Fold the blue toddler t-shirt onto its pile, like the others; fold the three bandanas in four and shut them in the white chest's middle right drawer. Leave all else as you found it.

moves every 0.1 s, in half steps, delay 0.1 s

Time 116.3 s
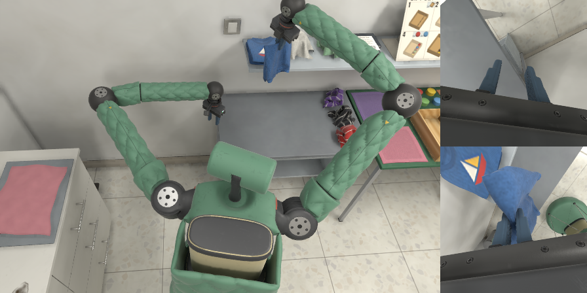C553 R565704537499598521565516426010e654686437 L501816527500600499422500562040e378751499

R498464529506532509500e469482509
R497472531508532510500
R498480534509530508500
R499486547511528509500
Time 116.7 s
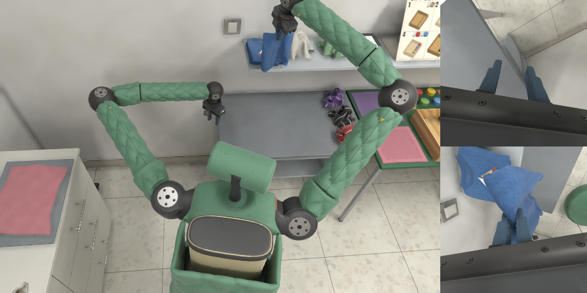C553 R565697544499596526545524414009e648682437 L501817526500600499422500562040e378751499

R497488559512524512500
R495490572512524512500
R494492583513524510500
R493492587513522510500e453504549
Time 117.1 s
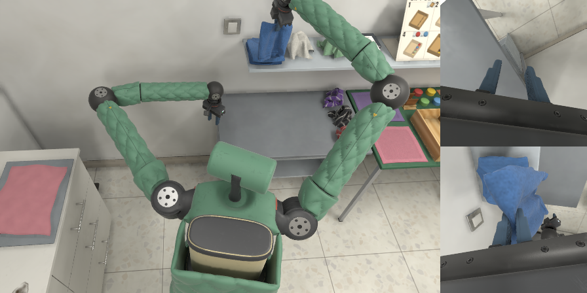C553 R564695559497594534526533409009e643681441 L501816527500600499422500562040e378751499

R495494588513522510500
R496494582514518508500
R496498580513512506500
R496502580511506505500
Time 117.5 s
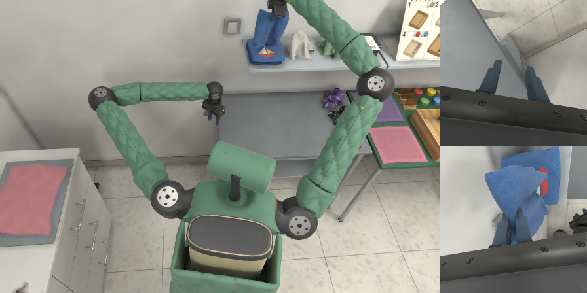C553 R562695578496591542510542410009e634681450 L501817527500600499422500562040e378751499

R496508575510502504495
R495514577509502501500
R495516572509500501500
R496514556507500500500
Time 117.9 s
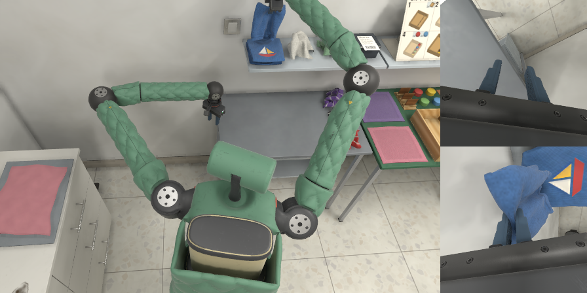C553 R561697596496588547508548412009e626685460 L501817527500600499422500563040e378751499

R499510539507500500500
R501502517504500500500
R503498502
hold
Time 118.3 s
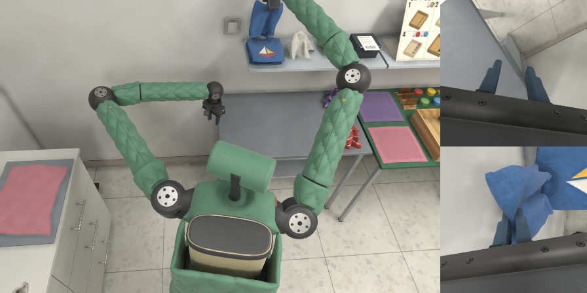C553 R560700603496586550508550414009e622688465 L501816527500600499422500563040e378751499

hold
hold
hold
hold
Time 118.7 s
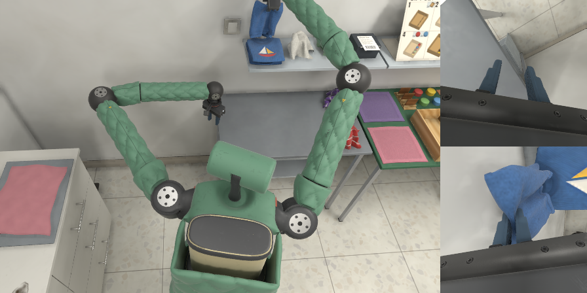C553 R560700603496586550508550414009e622688465 L501816527500600499422500562040e378751499

hold
hold
hold
hold
